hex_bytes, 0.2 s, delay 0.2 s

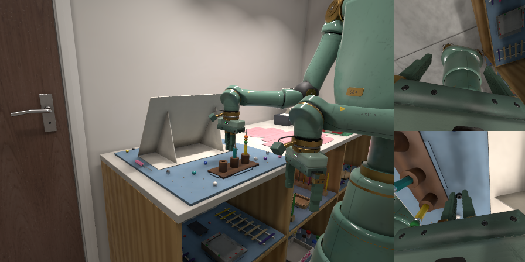R 136 281 903, -1 100 0, -60 0 80, 13. L 271 294 546, 0 100 0, -10 0 100, 110. Base. Camera 1142, 0 23 97, 100 0 0

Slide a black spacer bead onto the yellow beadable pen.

7F275560D80880292CE7F800800800800800800000800800800
